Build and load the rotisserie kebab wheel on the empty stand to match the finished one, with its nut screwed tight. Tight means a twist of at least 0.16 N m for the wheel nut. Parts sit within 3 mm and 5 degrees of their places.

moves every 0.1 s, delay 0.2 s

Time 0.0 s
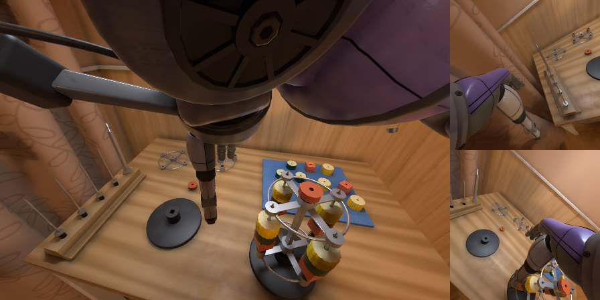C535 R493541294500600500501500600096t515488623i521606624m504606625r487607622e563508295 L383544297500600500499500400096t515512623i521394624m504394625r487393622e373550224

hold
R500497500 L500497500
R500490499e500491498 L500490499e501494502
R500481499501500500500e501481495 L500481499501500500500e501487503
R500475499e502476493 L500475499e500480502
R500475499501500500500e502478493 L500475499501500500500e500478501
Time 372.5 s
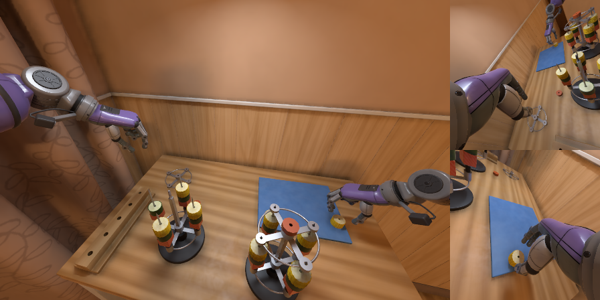C535 R595617327500600500434500575049t515515625i524579625m507580625r490540566e625542244 L436569352510599513408514464009t515471624i515435625m507457574r490460566e388522269

R500517500
R501520501
R500518500
R500509500
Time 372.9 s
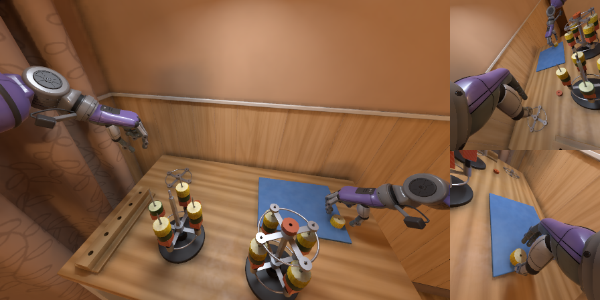C535 R595623328500600500434500575049t515515625i524579625m507580625r490540566e624543246 L436570352510599513408514464009t515471624i515435625m507457574r490460566e388522270

hold
R500500500
hold
Rt500503500i500497500m500497500
Rt500509500i500492500m500491500
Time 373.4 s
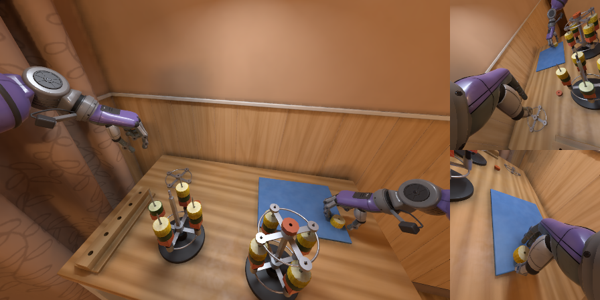C535 R595626328500600500434500575049t515515625i524579625m507580625r490540566e624544247 L436569352510599513408514464009t515471624i515435625m507457574r490460566e388522270

Rt500502500i500498500m500498500
Rt501506499i499497499m499498499r500500499
Rt500501500i500498500m500497500r500500501
Rt500504500i500496500m500495500
Rt500503500i500496500m500496500r500500501
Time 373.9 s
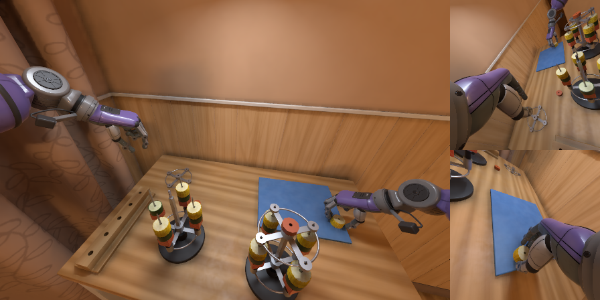C535 R595626328500600500434500575038t515521624i523574625m506575625r490540565e624544247 L436569352510599513408514464009t515471624i515435625m507457574r490460566e388522270

Rt500501500i500499500m500499500
Rt500504499i500499500m500498499r500500499
Rt500507499i500498500m500497499r500500497
hold
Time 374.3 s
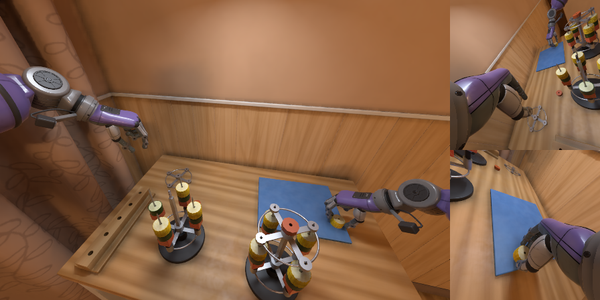C535 R595626328500600500434500575033t515522624i524571625m506571625r490540566e624544247 L436569352510599513408514464009t515471624i515435625m507457574r490460566e388522270

Rt500507499i500497499m500495499r500500497
Ri499496499r500500497
Rt501507499r500500497
Rt501508499r500500497
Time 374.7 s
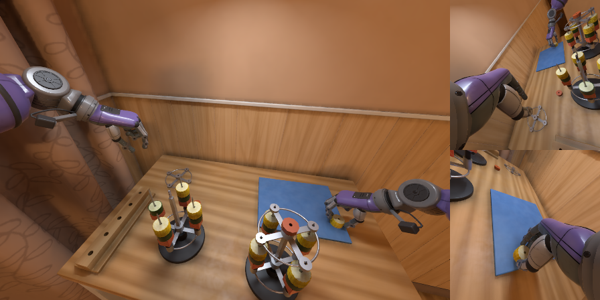C535 R595626328500600500434500575031t515524624i524570625m507571625r490540562e624544247 L436569352510599513408514464009t515471624i515435625m507457574r490460566e388522270

Rr500500497
R500496500m500495499
R500490500t500509498r500501498
R500484500r500501498
